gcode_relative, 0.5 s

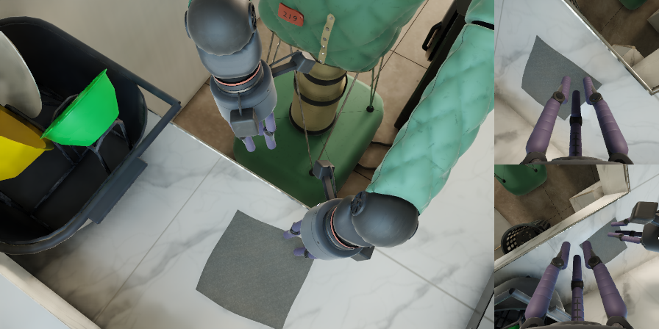R 573 127 1110, -1 24 -97, -9 97 24, 24. L 646 256 997, 9 -34 -94, -92 34 -21, 24. Camera 860 302 1787, -32 -23 -92, -56 83 -1

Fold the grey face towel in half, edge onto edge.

T1 G91 G1 X56.5 Y35.2 Z-73.8 A5.3 B-0.2 C1.9 S23.6
T2 G91 G1 X-0.7 Y-0.1 Z-0.4 A0.0 B-0.1 C0.0 S24.2
